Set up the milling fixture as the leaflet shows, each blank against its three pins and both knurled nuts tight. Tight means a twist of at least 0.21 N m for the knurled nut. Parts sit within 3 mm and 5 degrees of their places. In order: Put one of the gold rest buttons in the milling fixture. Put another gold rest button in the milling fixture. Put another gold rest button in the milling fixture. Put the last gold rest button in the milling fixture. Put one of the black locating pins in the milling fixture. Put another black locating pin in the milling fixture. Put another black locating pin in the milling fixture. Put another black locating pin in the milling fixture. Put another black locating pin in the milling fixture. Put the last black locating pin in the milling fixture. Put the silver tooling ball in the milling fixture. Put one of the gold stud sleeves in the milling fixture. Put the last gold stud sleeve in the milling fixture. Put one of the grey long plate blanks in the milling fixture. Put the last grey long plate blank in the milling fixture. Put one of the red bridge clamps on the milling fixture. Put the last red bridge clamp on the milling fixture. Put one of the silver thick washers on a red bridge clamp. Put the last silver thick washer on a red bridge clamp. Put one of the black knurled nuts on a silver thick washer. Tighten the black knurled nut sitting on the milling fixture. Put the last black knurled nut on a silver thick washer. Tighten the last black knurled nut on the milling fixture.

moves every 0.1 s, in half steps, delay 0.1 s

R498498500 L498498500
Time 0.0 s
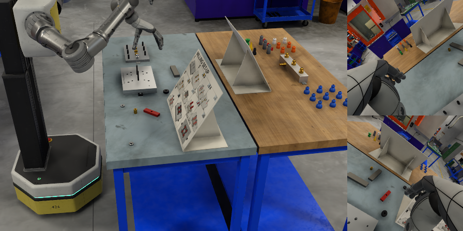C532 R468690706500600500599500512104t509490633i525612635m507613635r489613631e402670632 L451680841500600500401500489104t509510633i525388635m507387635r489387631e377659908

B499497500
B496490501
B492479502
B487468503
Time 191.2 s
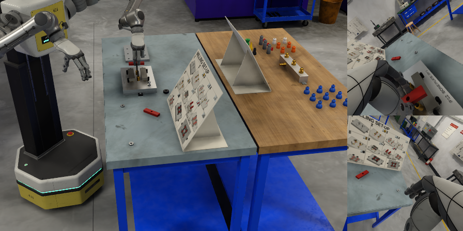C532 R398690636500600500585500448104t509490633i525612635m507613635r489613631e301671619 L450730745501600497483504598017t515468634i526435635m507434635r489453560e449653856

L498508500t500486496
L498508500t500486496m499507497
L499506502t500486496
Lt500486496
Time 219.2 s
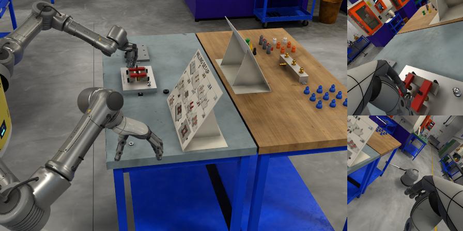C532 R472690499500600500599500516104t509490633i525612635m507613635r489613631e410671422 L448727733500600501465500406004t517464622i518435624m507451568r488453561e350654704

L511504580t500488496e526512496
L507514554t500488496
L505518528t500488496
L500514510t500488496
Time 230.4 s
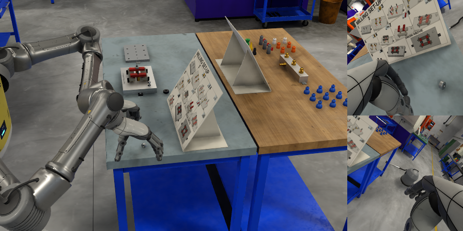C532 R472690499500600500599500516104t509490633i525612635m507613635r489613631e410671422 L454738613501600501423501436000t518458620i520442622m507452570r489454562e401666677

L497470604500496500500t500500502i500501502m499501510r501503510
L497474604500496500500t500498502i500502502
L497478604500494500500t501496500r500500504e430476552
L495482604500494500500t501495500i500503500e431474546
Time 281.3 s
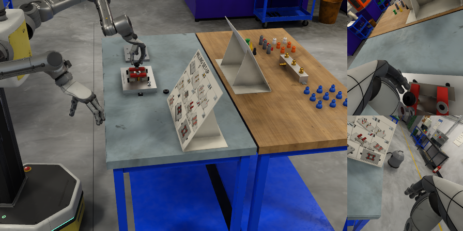C532 R419702572500600500593500464104t509490633i525612635m506613635r489613631e321646534 L451730745491598482454480414037t514476634i525423636m507423635r489457571e394653802

L495510503502404501500
L497504503502450501500
L497500503
hold
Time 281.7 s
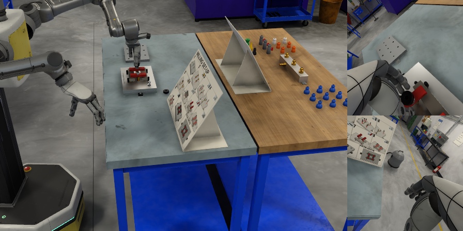C532 R419702572500600500593500464104t509490633i525612635m506613635r489613631e321646534 L451732746501598480506480402037t514476634i525423636m507423635r489457571e398653797

hold
hold
hold
hold
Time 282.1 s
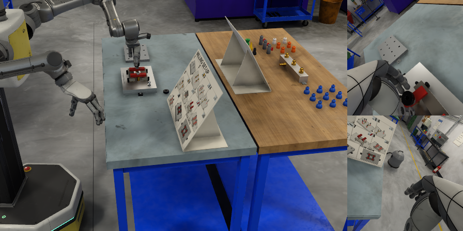C532 R419702572500600500593500464104t509490633i525612635m506613635r489613631e321646534 L450732746501598481505481402037t514476634i525423636m507423635r489457571e398653797

L499498502
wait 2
Lt500497500i500504500m500503500
Lt501494500i500507500m500506500
Lt501491501i500506500m500509501
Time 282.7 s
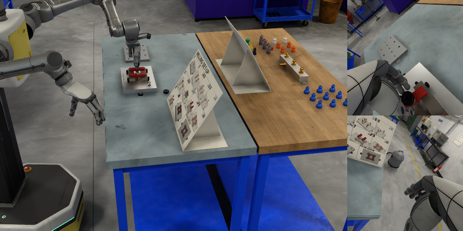C532 R419702572500600500593500464104t509490633i525612635m506613635r489613631e321646534 L450732746501598481505481402031t515474634i525426636m507426635r489457571e398653797

Lt501492501i500506500m500504501
Lt500501500i500505500m500504500
L499500502t501489496i499507498m499506497r500500499
Lt502477491i498511496m499511494r500500497
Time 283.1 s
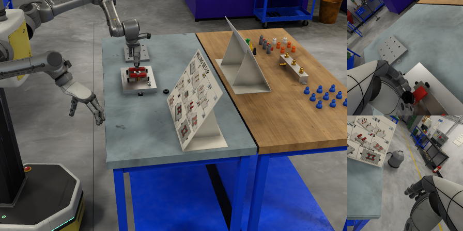C532 R419702572500600500593500464104t509490633i525612635m506613635r489613631e321646534 L450732746501598481505481402023t515471634i526431636m507431636r489457571e398653797

Lt502479494i499508497m500508496
R496498501 L499498502500524500500t502478493i499509497m500508496r500500497
L500498502500568500500t502477492i499510496m500509496r500500497
L502498501500600500500t502476492i498512496m499511496r500500497
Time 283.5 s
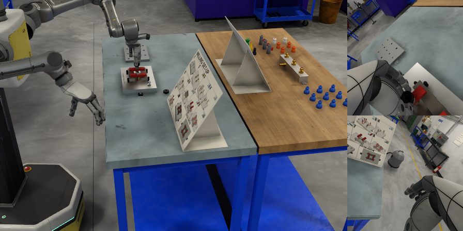C532 R419702572500600500593500464104t509490633i525612635m506613635r489613631e321646534 L451732745496598481484481403021t515468634i526431635m507432634r489457567e397654799

L502498501500612498500t502475491i498513496m500512496r500500497e464496546
L502498501498614499500t503471489i498515496m500514495r500499497
L502498500498614499500t503467487i497516495m500515494r500499497
L501498498498612499500t503467487e458500545
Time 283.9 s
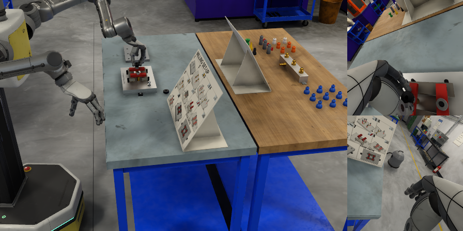C532 R419702572500600500593500464104t509490633i525612635m506613635r489613631e321646534 L451732745483598490419481445020t515469634i526432635m507432635r489456563e389653809

L501498496498612499500t503470488i497514495m499513494r500499498
L499498496498614500500t502472490i498513496m499512495
L499498496498614500500t502475491i499512496m500510496r500499499e474490521
L497498497496610501500t502477492i498511496r500498499
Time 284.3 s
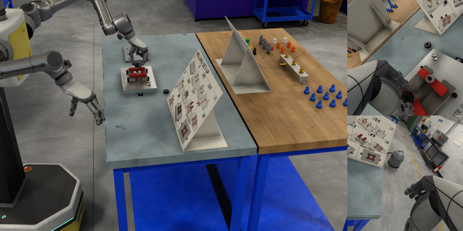C532 R419702572500600500593500464104t509490633i525612635m506613635r489613631e321646534 L451732745481598506405480523020t515469634i526432635m506433635r489455561e382652815

L497498497496606501500t501478493i498510497m500508497
L497498497498604500500t501480494i498509497
L495498497498602500500t501480494
L493498498498602500500t501480493m500508497
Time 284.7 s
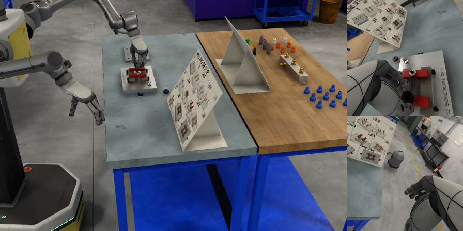C532 R419702572500600500593500464104t509490633i525612635m506613635r489613631e321646534 L451732745490598517447480582020t515469634i526432635m507433635r489453560e382650815

L494500499498608500500t501478493
L494498499500612502500t501476492i498510497m500509497e541526465
L492498500500614502500t502473491i498512496m500510496
L492498500500614502500t502473490i498513496m499511495
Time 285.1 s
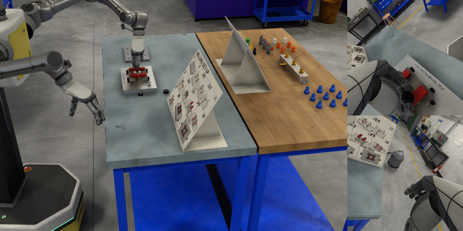C532 R419702572500600500593500464104t509490633i525612635m506613635r489613631e321646534 L451732745505598518521481596020t515469634i526432635m507432635r489453560e389655809

L492500502502614501500t502473490e549524447
L492500502502614501500t502474491i498512496e548516443
L493498504502614501500t502474491m500510496e546514443
L495498503504614501500t501474491e537514450
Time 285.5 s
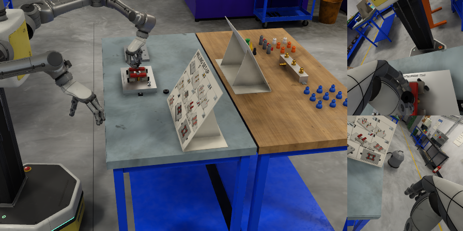C532 R419702572500600500593500464104t509490633i525612635m506613635r489613631e321646534 L450732745517598508585481550020t515469634i526433635m506433634r489453560e397659800

L495498505504614501500t501475492m500509497
L495498505504602501500t501476492i498511497e522508466
L497498503502564501500t501476492
Lt501477492i498510497m500508497
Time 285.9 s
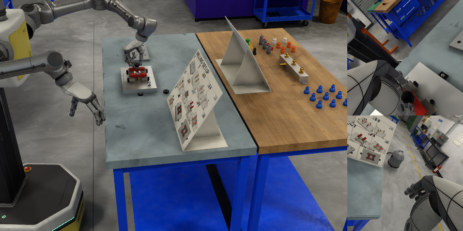C532 R419702572500600500593500464104t509490633i525612635m506613635r489613631e321646534 L450732745518598496597481485020t515469634i526432635m506433635r489453560e401660794

Lt501478493
Lt500479493m501507497
Lt500485496i498507498m500505498
L496498501501494498500t500496499i500502499m500502499
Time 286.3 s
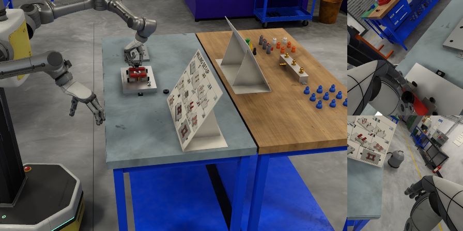C532 R419702572500600500593500464104t509490633i525612635m506613635r489613631e321646534 L450732745518598496597482484020t515469634i526432635m507433635r489453560e401660794

L496498501501478498500t500501500i500499500m499500500
L496490499502438500500m500499500e496496507
L497484497502400500500i500499500e486490520
L500486498500382500500t500500499i500499500m500498500e477488532
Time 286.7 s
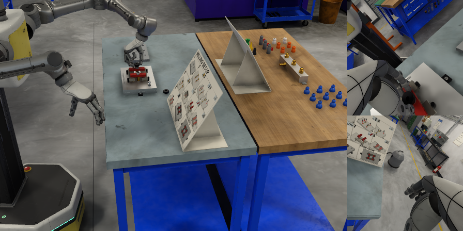C532 R419702572500600500593500464104t509490633i525612635m506613635r489613631e321646534 L450731745519598505595481523024t515471634i526431635m506431635r489453560e399659797

L500494500498378500500t500502500i500497500m500497500e471488540
L502498501498378500500t499506500i500493500m500492500r500502504
L502498500500378498500t499505500i499493500r500501505
L502498501500378498500t500503500r500501506e456474546
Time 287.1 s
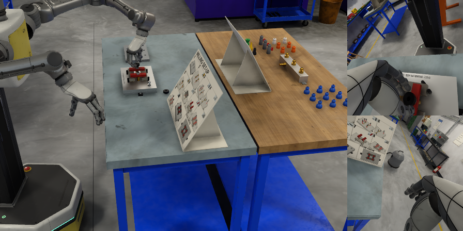C532 R419702572500600500593500464104t509490633i525612635m506613635r489613631e321646534 L450730745508598518543480588034t514475634i526424635m506425635r489455563e392656806

L502498501498380499500r500501506
L502496501498384499500r500501505
L501498504498388499500r500502504
L501498504498390499500m501499500e472472519
